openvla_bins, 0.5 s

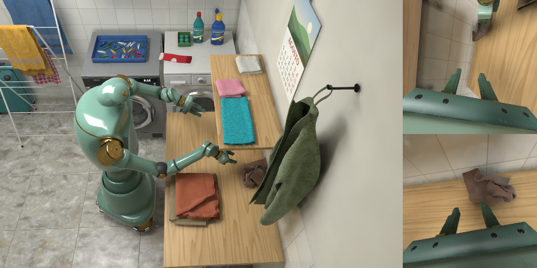R 188 140 1776, 73 28 62, 20 79 -59, 48. L 0 -125 1789, 85 46 27, -50 51 70, 40. Base. Camera 2450, 3 -60 -80

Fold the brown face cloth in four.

154 147 146 126 125 131 111 128 128 128 128 128 128 93 128 128 128
